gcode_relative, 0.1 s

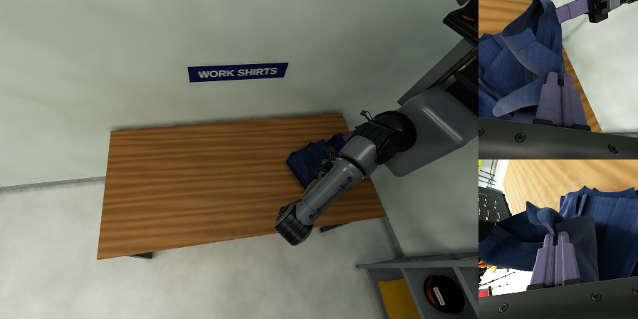R 208 -127 246, 25 83 -51, 44 -56 -70, 4. L 115 52 304, 24 -82 -52, -77 -49 42, 5. Base. Camera -27 792 1271, 35 -28 -89, -50 -86 8

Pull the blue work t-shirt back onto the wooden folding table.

T1 G91 G1 X-9.4 Y1.1 Z12.0 A0.3 B-2.5 C0.4 S0.0
T2 G91 G1 X-5.5 Y5.6 Z4.1 A-1.2 B-1.0 C0.2 S6.0
